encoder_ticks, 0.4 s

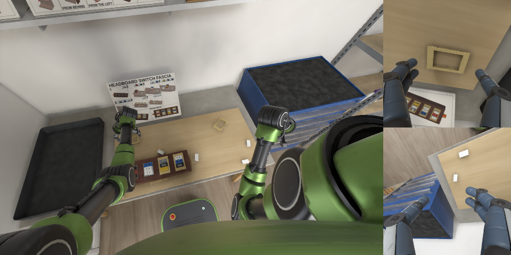R joints 29 -7 138 -44 -101 -122, 340 -465 289, 16 -18 -97, 25 96 -14, 70, tips 0 -44 146, 12 43 147, -12 43 147. L joints -4 26 60 -40 -91 -77, 625 258 68, 6 1 -100, -11 99 0, 112, tips 0 65 146, 12 -64 146, -12 -64 147. Torso joints 752. Base. Head -14 59. Camera 101 -17 922, 50 -12 -86, -24 -97 0
2382,1971,3622,1551,904,664,70,0,-44,146,12,43,147,-12,43,147,2008,2346,2728,1596,1017,1167,112,0,65,146,12,-64,146,-12,-64,147,752,0,0,2048,1890,2719

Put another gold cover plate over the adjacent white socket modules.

2382,1971,3623,1550,904,663,71,0,-44,145,12,43,147,-12,43,146,2009,2370,2661,1595,1056,1131,112,0,65,146,12,-64,147,-12,-64,147,752,0,0,2048,1892,2719
